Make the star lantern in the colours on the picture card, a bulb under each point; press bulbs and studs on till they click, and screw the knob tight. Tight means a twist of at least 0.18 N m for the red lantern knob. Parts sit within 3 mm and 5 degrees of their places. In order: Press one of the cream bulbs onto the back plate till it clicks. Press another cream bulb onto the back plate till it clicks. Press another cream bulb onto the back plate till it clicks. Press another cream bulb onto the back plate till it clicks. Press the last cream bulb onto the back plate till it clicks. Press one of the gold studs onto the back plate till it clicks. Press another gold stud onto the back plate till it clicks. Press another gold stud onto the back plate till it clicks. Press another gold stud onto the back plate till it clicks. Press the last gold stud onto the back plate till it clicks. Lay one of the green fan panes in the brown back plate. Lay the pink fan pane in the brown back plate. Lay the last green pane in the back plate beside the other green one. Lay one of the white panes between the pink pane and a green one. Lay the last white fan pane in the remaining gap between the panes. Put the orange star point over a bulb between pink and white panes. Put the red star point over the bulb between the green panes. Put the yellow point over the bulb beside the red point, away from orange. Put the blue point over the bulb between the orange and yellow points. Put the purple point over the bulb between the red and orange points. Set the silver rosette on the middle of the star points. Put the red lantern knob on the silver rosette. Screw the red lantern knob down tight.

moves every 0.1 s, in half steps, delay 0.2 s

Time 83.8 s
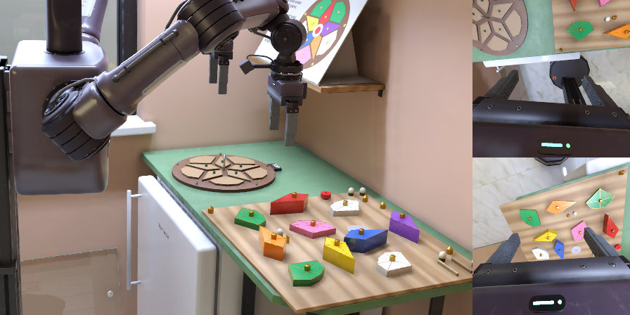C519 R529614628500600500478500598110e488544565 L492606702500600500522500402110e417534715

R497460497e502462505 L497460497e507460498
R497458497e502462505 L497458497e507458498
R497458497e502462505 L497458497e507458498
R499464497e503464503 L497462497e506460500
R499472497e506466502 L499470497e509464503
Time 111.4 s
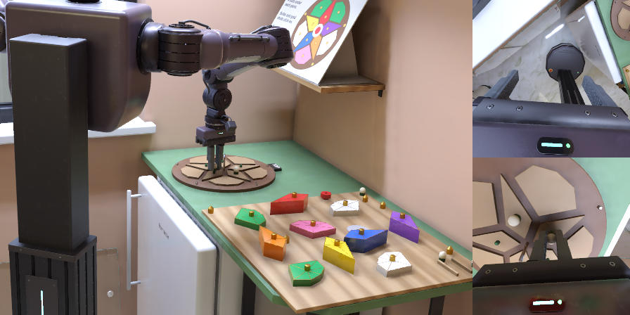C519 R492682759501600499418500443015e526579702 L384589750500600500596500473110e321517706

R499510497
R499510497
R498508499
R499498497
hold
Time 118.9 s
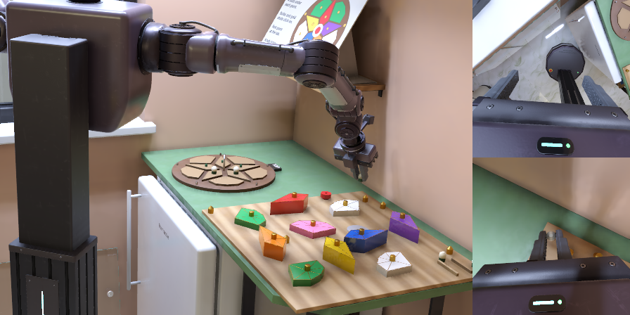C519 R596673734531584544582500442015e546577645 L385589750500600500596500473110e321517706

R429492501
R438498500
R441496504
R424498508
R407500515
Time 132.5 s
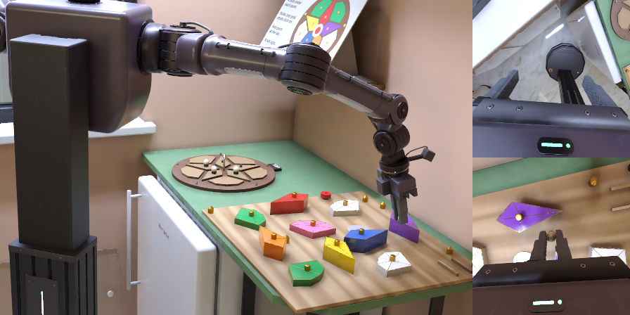C519 R607674661524597508529500404015e537574614 L385589750500600500596500473110e321517706

R425496577
R428498580
R431502583
R430502585
R431500583
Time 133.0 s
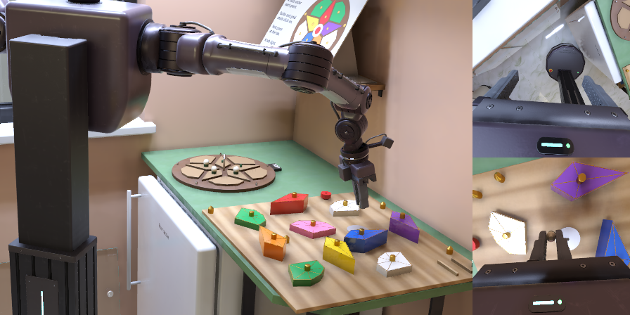C519 R587674683524597508529501404015e539574618 L384589750500600500596500473110e321517706

R431500581
R431498583
R429496582
R431498583
R433498584e510502593
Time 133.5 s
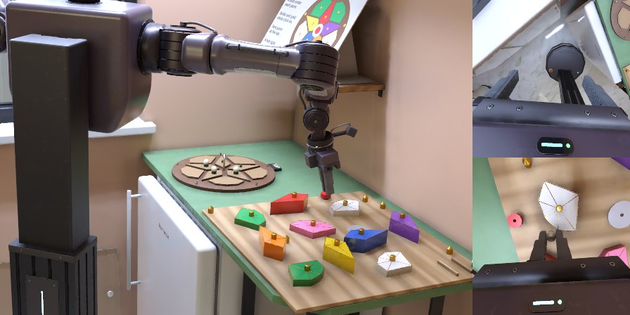C519 R568675707524597508529501404015e544576634 L385589750500600500596500473110e321517706

R433496582e503498595
R435492583
R433494582
R432492586
R428496584
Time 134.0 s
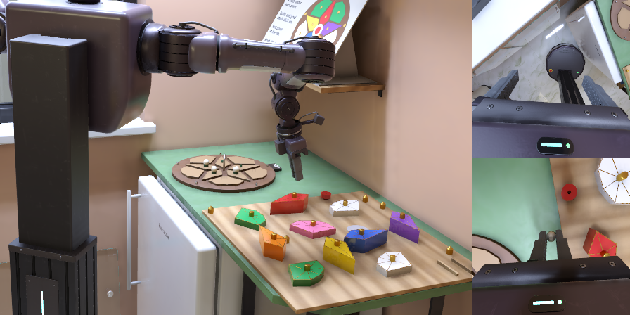C519 R549674730524597508529500404015e546577659 L385589750500600500596500473110e321517706

R429498582
R430500581e458504597
R430498579
R432496579
R435500578
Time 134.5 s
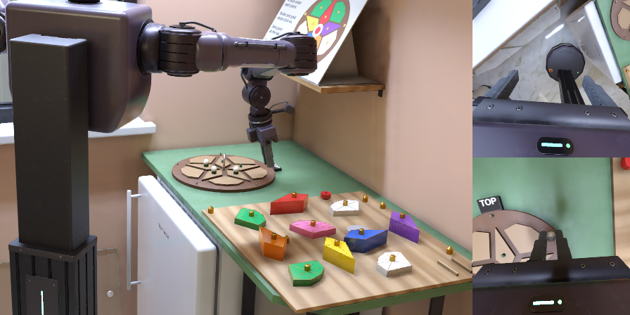C519 R530674754524597507529500404015e538579685 L385589750500600500596500473110e321517706

R440504570
R449508556
R470514534
R491518514
R500512500
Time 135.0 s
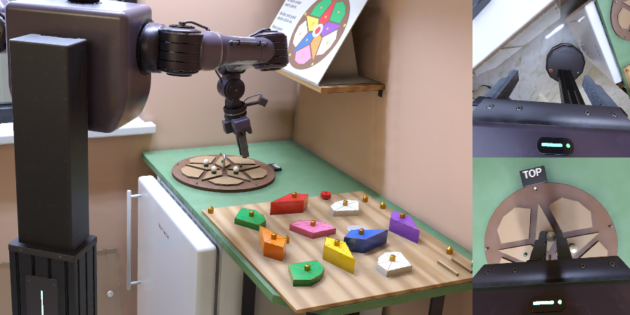C519 R513675775524597507529500404015e522582706 L384589750500600500596500473110e321517706

hold
hold
hold
hold
hold
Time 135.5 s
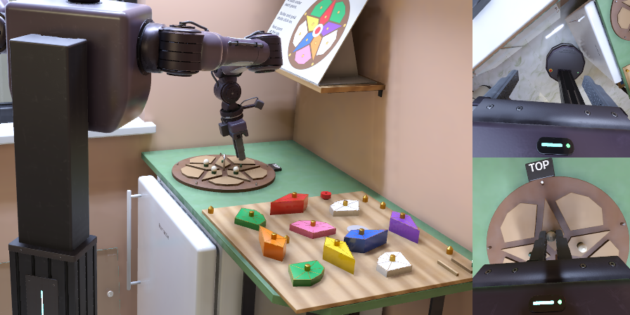C519 R512678777524597508529501404015e520583707 L384589750500600500596500473110e321517706

R501500498
R503500497
R501500496
hold
hold
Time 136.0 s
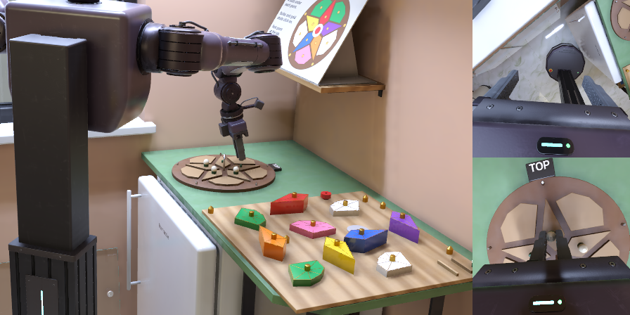C519 R512678777524597508529501404015e520584707 L384589750500600500596500473110e321517706

hold
R499504497
R498510495
R498512495
R499510497
R501508498
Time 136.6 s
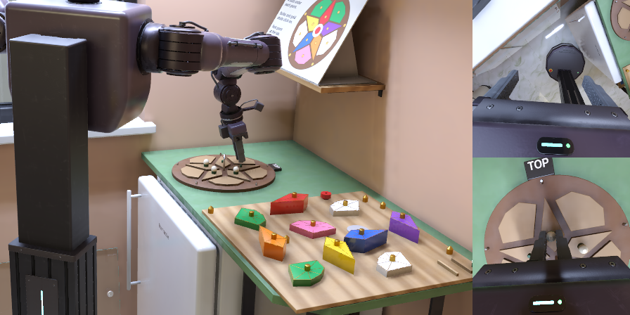C519 R512680776524597508529500404015e520584707 L384589750500600500596500473110e321517706

R501508498
R499510497
R500510496
R500508496
R500508496
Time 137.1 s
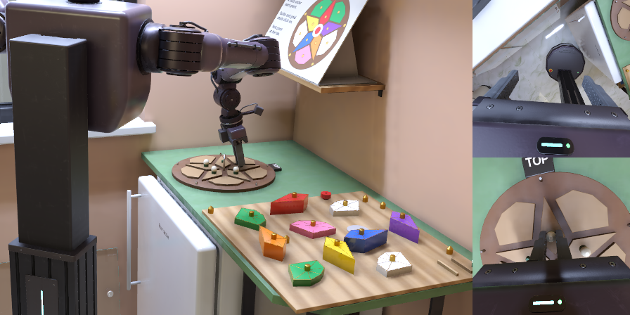C519 R512683776524597508529501404015e519586708 L384589750500600500596500473110e321517706

R500508496
R499498497
hold
hold
hold
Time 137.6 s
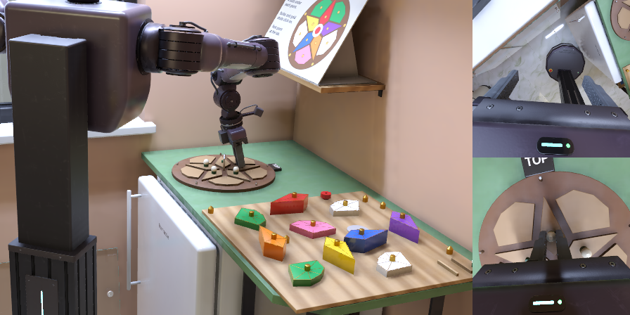C519 R512683776524597508529501404015e519586708 L384589750500600500596500473110e321517706

hold
hold
R500498496500500500515
R500498496500500500513
hold
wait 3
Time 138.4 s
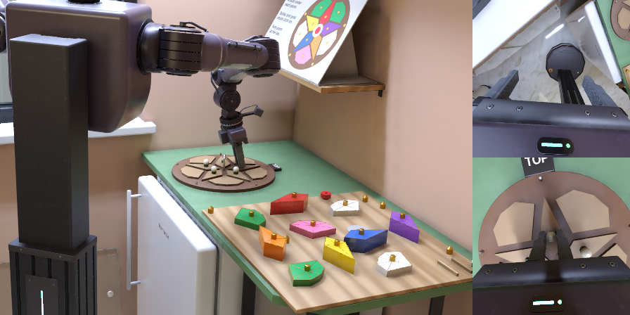C519 R512683776524597508529501404025e519586708 L384589750500600500596500473110e321517706

R499494497
R499476497
R502460494
R511452481500502500500
R525454462501504498500e530464477
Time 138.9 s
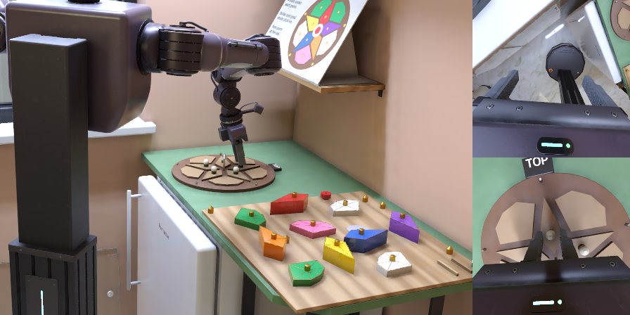C519 R512680776524597508529500404028e520585707 L384589750500600500596500473110e321517706

R546466434501504496500e550462452
R558478413501504496503e556472435
R562490408500506496500e554480430
R561498410500506496500
R559500411500506496500
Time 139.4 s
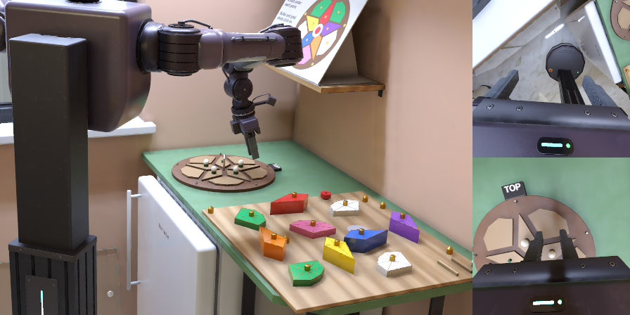C519 R523671760527596508525501403028e532577696 L384589750500600500596500473110e321517706

R558498413501506496500
R560498413501506496500
R562496414500506494500
R561498416500506494500
R559500415500506496500
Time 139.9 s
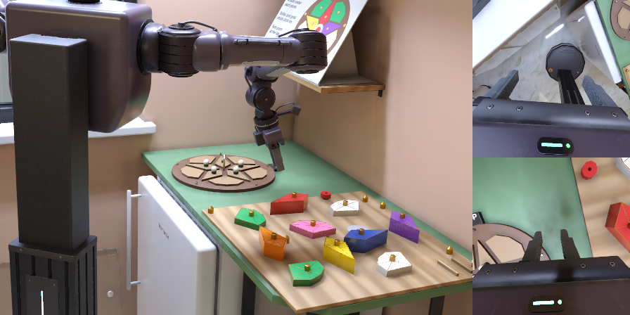C519 R540671736531595507520501402031e543575671 L384589750500600500596500473110e321517706

R558500413500506496500
R558500413502506494500
R557500415500504494500
R555500416500504496500
R557500415501506496500
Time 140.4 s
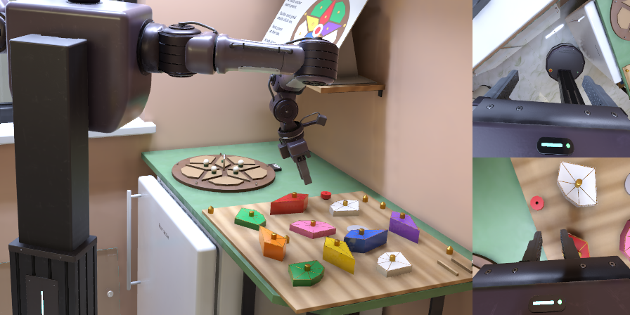C519 R557671712536593506514501401031e546576645 L385589750500600500596500473110e321517706

R558498413502506494500e472504415
R559496415500506494500e469506422
R560498418500506494500e467506434
R563502421502506494500e468500441
R565504415500506496500e470500448
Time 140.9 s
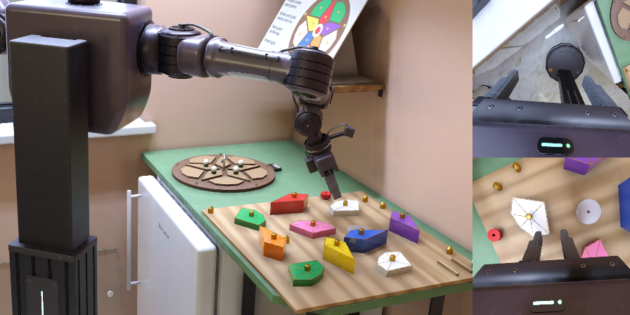C519 R574671689541591504509501400031e540577620 L385588750500600500596500473110e322517706

R570498415500506496500e471500457
R574496416500506494500e475498465
R575498419500506494500e481498476
R573498423500504494500e487496484
R573496425500504494500e492496486
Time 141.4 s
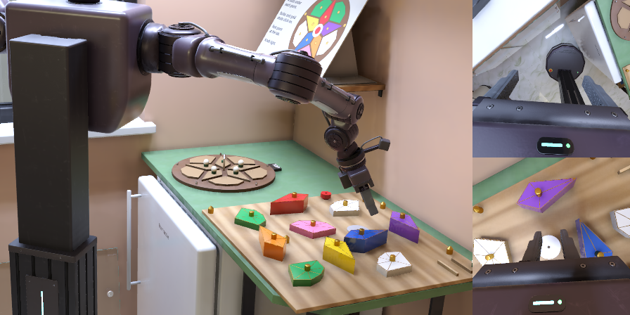C519 R595672666545589502503500400031e531577606 L385589750500600500596500473110e321517706

R572496426500506496500e499500497
R574496432500506496500e506502507
R579498436500506494500e512502513
R585498438500506494500
R586498440500506494500
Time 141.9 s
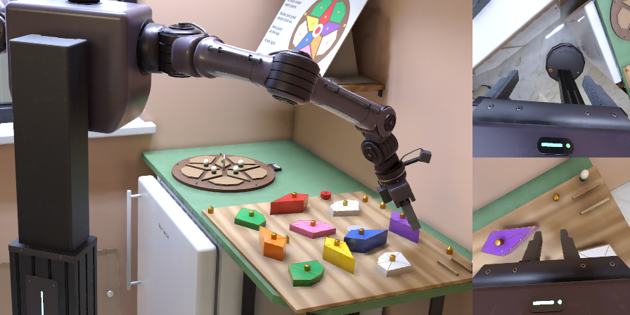C519 R616672646549587499498500400031e530577604 L385589750500600500596500473110e321517706

R585500444500506494500
R580504446500506496500
R565510456500506496500
R554514464500504494500
R536512477
